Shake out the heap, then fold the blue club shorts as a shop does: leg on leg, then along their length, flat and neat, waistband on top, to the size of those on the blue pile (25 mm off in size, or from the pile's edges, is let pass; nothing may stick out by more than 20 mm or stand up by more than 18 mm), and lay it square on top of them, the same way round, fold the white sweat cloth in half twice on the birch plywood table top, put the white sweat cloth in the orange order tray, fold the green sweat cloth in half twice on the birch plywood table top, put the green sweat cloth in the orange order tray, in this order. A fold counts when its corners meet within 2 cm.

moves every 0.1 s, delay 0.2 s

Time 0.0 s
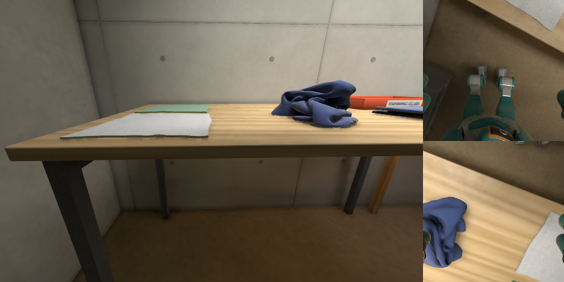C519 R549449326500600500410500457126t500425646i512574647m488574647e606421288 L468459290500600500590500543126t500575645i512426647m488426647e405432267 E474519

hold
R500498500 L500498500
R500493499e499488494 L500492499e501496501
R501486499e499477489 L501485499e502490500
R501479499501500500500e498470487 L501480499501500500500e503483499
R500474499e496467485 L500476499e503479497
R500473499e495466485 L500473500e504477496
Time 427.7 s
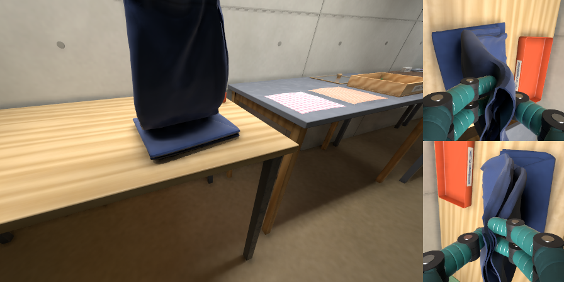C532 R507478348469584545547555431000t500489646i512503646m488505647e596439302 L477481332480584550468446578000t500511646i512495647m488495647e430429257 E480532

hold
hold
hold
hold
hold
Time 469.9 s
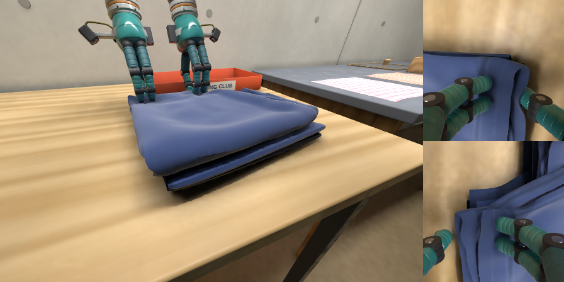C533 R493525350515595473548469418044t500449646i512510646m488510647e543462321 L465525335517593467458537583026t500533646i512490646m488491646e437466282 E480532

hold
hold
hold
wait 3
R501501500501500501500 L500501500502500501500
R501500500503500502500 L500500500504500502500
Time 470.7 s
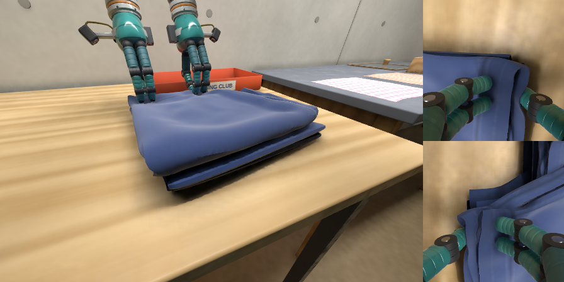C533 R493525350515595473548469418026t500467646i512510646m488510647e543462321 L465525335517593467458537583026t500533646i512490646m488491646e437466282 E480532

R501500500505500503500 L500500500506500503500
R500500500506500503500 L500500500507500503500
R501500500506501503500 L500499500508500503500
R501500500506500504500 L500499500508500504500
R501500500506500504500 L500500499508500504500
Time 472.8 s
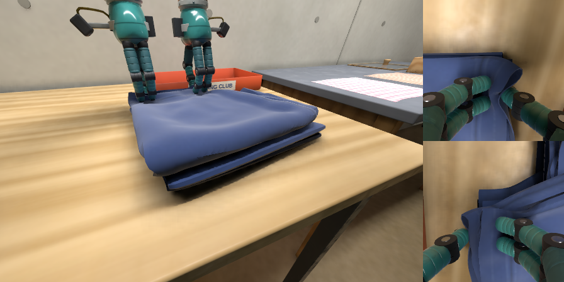C533 R493524350502600497550496413026t500467646i512510647m488510647e560459322 L465524335502600497455504589009t500515646i512489647m488490647e418461278 E480532

hold
hold
Rt500518500
hold
Rt500517499
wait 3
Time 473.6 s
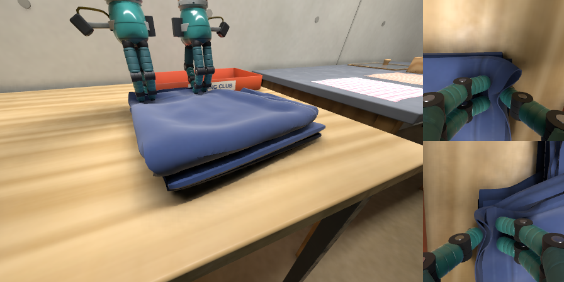C533 R493524350502600497550497413010t500483646i512510647m488510647e560459322 L465524335502600497455504589009t500515646i512489647m488489647e418461278 E480532

hold
hold
hold
Rt500504500i500495500m500495500 Li500506499m500505500
hold
Rt500504500i500495500m500495500 Li500507499m500506500
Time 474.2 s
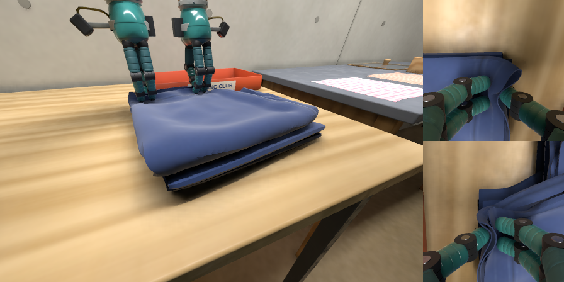C533 R493524350502600497550496413004t500488645i512509647m488509647e560459322 L466524335502600497455504589008t500515647i512490647m488490647e418461278 E480532

Rt500505500i500494499m500493499 Li500507499m500507499
Rt500501499i500493499m500493499 Li500506500m500508499
Ri500492499m500493499 Li500505500m500503499
Rt500514494i500489495m500489495 Lt500490496i500505497m500509496
Rt500526487i500481489m500481489 Lt500478490i500514492m500518491
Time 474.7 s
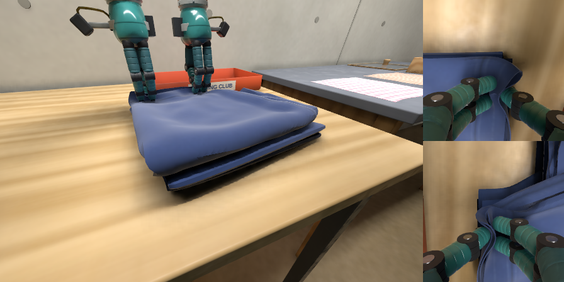C533 R493524350502600497550496414002t500487646i512505648m488505648e560459323 L466523335502600497455504589005t500516647i512496648m488492648e418461278 E480532

Rt500534480i500475484m500475484 Lt500468482i500521487m500526486
Lt500467480i500521487m500526485
Ri500476486
Lt500470481i500520488m500522487
R501500500 L499501500
R501498500499500500500 L499499499499499501500m500522488
R501496500 L500497499498499501500
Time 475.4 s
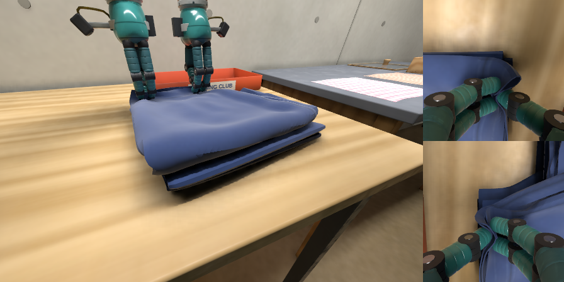C533 R493524350502600497550496414000t500490646i512505647m488505647e560459323 L466523335503600497455504589000t500511645i512499645m488498645e418461278 E480532

R501496499499501499500 L500496499498500500500
R501497499
Le500495500
hold
hold
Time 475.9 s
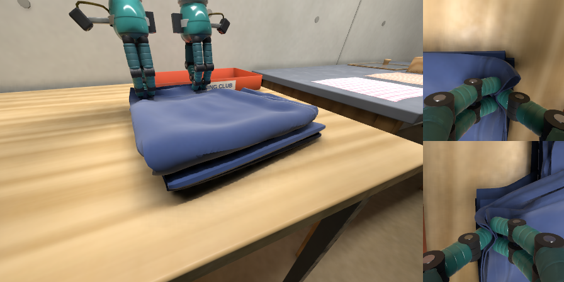C533 R493522349503600495549495413000t500490646i512505647m488505647e560458322 L466522334502600495455506589000t500511645i512499645m488498645e419460278 E480532

hold
R501495499 L500494498
R502489497499500499500 L501488497499500500500
R503482495498500499500 L502482495498500499500
R503478494497500499500 L504478494497500498500
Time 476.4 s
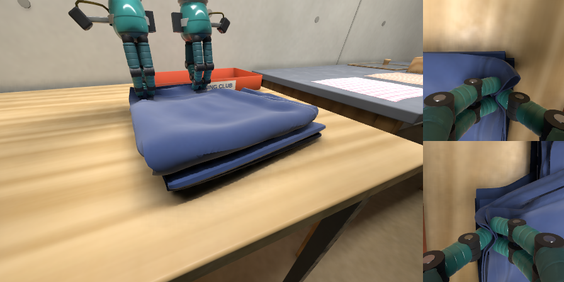C533 R493520349503600495549495413000t500490646i512505647m488505647e561457322 L466520334502600495455506589000t500511645i512499645m488498645e419458278 E480532

R505475492497499498500 L505474492497500499500
R506474490497499498500 L505474491497500499500
R506474489497500498500 L506474490497500498500
R506475488497500498500 L506474489497499498500
R507475488 L506474488
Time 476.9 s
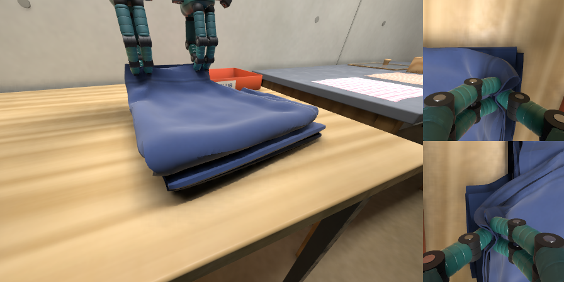C533 R496508344505599490550489414000t500490646i512505647m488505647e562451322 L468508330505599490455511589000t500511645i512499645m488498645e418452278 E480532

R508475487 L507474487499500500500e499483497
R509475486 L509475486
R510476485 L509476485
R510477485 L509476483
R509478484 L509477483
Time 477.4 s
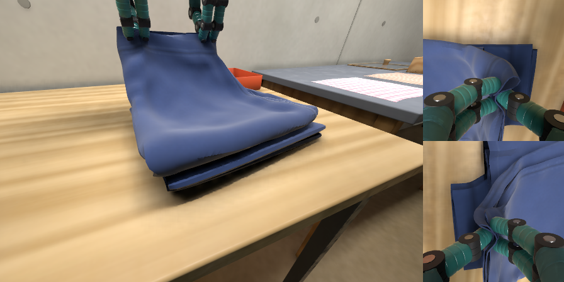C533 R500494337507599489550487414000t500490645i512505647m488505647e567444320 L473494323506599488455513588000t500511645i512499645m488498645e418445276 E480532

R510480482 L510479482
R511481482 L510480482
R511482482501500500500 L511481481501500500500
R512482481501500501500e516488493 L511482480502500501500e499485496
R512483479502500501500e517488492 L512484480502500502500e500484495
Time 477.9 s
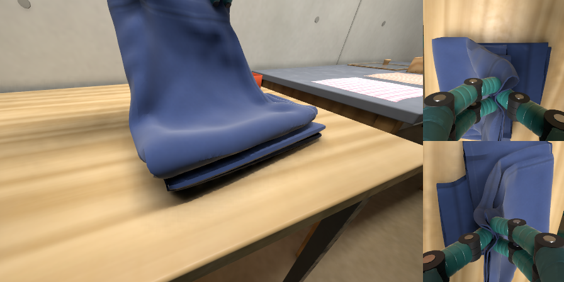C533 R505483328507599489550487414000t500490645i512505647m488505647e574439317 L478482313506599488455513588000t500511645i512499645m488498645e417439274 E480532

R513484478502500501500e516489492 L513485479502500501500
R513485479502500501500 L513485478502500501500
R513486479502500501500 L513486477
R512488479501500501500 L512488479501500501500
R511491482501500501500 L510490481502500501500
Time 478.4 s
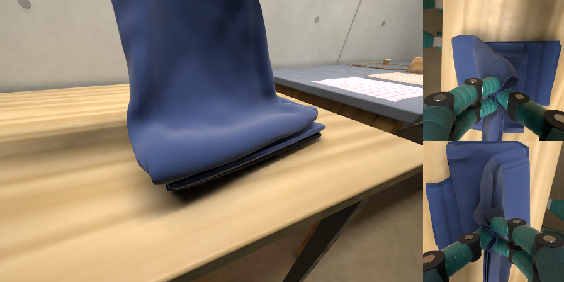C533 R512474316504600494550492414000t500490646i512504647m488505647e583433313 L485473302504600493454508589000t500511645i512500645m488498645e418431272 E480532

R509493486 L508493485
R506495490 L506496490
R503498495500500500500
L500500499
L500500500
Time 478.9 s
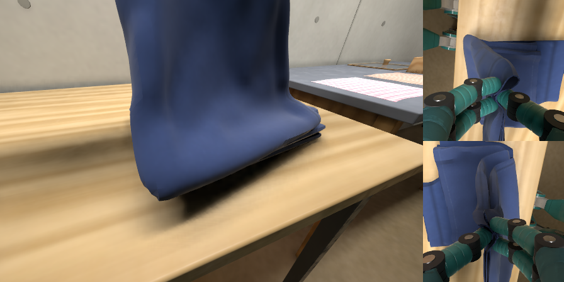C533 R517470308503600495550495414000t500490646i512504647m488505647e587431311 L489469294503600495454506589000t500511645i512500645m488498645e419429272 E480532

hold
hold
hold
hold
hold
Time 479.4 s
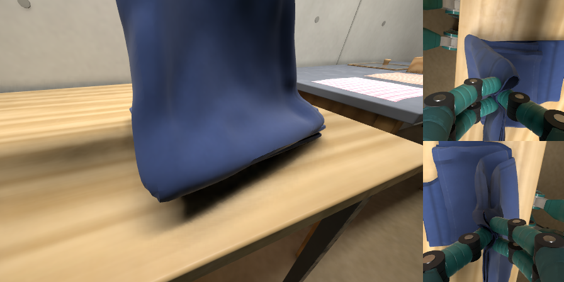C533 R517470308503600495550495414000t500490646i512504647m488505647e587431311 L489469294503600495454506589000t500511645i512500645m488498645e420429272 E480532

hold
hold
R498502504 L498502503
R495505508499500499500 L495505507499500500500
R493508512498500499500 L492509512498500500500
R491510515498500499500 L491511515498500499500e496506501
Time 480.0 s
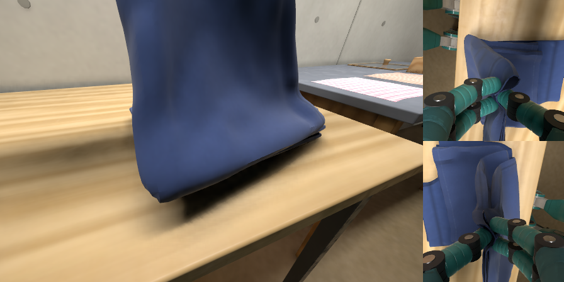C533 R516471309503600495550494414000t500490646i512504647m488505647e586432311 L489470294503600495455506589000t500511645i512500645m488498645e419430272 E480532

R491512517498500498500 L490513516498500498500
R490514518497501498500 L489514517498500498500
R490515518497501498500 L489516517497500499500
R490515517497500499500 L490515517497500499500
R491516516497500499500 L490515516497500499500
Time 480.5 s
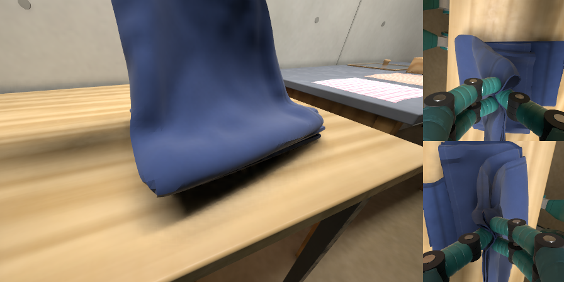C533 R511478319506599489549487414000t500490646i512505647m488505647e579436315 L483478304505599489455512588000t500511645i512500645m488498645e417436273 E480532

R492516515498500498500 L490516515498500499500
R492517515498500498500 L491518515497500498500
R492517515497500498500 L491518515497500498500
R492519514497500498500 L492519514497500499500
R493519513497500498500 L492520514497500499500
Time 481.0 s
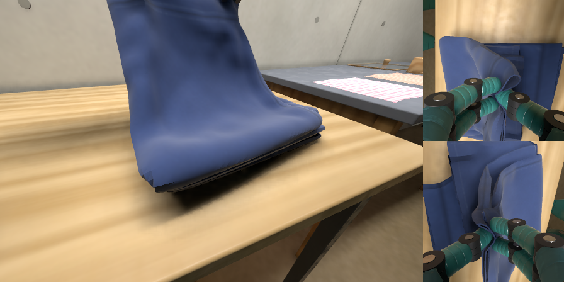C533 R506486326509598484549482415000t500490645i512505647m488505647e572442319 L479486311508598484455518588000t500511645i512500645m488498645e417443275 E480532

R493520513497500498500 L492521513497500498500
R493520513497500499500 L492521512497500498500e501512503
R493521513498500499500e487509503 L492521512497500498500e502511503
R493521512498500498500 L493520512497500499500e504512503
R493520512498500498500 L493520511497500499500e505511503
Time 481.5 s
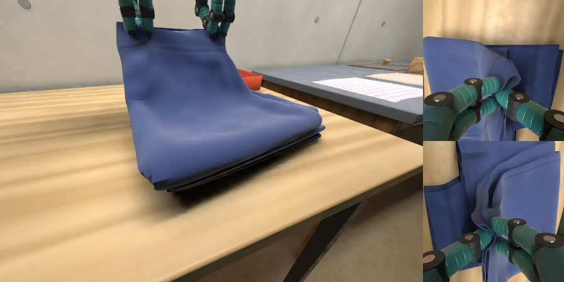C533 R502497333512597477548474416000t500490645i512505647m488505647e564448321 L475497318511597478456525586000t500511645i512499645m488498645e418450277 E480532

R494522512497500498500 L493522510497500499500
R494520511498500499500 L493521511498500498500
R494521511498501499500 L494522511498500499500
R494522510498500498500 L494522511498500499500
R494522510498500498500 L495523510497500499500
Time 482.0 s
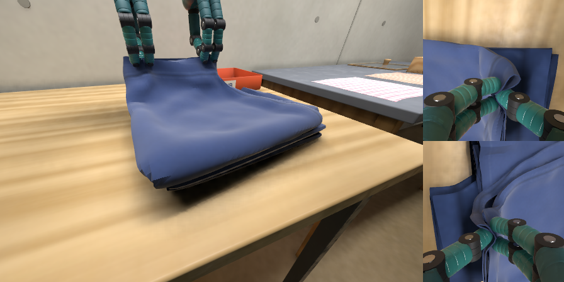C533 R499508339516595473548469418000t500490645i512505647m488505647e556454322 L471508324514595473457531585000t500511645i512499645m488498645e422457279 E480532

R495520508 L495520509498499499500
R496517507499500500500 L496517507499499499500
R497513505499500500500 L497513505499500500500
R498510503 L498509503
L499504502500500500500
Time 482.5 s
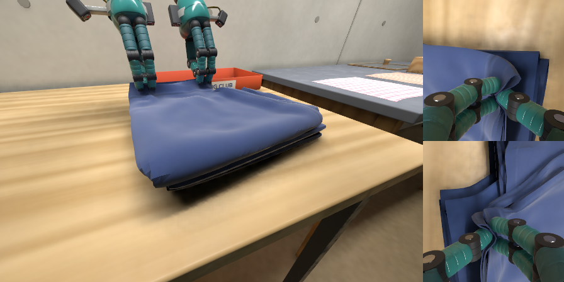C533 R496519344518593469547464419000t500490645i512505647m488505647e548460322 L469519329516594469458535584000t500511645i512499645m488498645e427463281 E480532

hold
R500500500 L500500500
hold
hold
R501499501 L500500501
R502498503500500499500 L500499502
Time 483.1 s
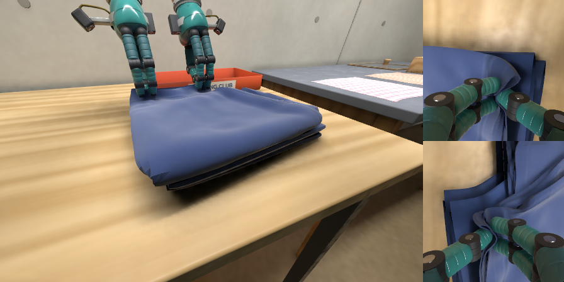C533 R496521344518593469547464419000t500490645i512505647m488505647e548460322 L468520330516594468458535584000t500511645i512499645m488498645e427464281 E480532

R502498504 L500498502
R501499503 L500499502500500499500
R501499502
hold
hold
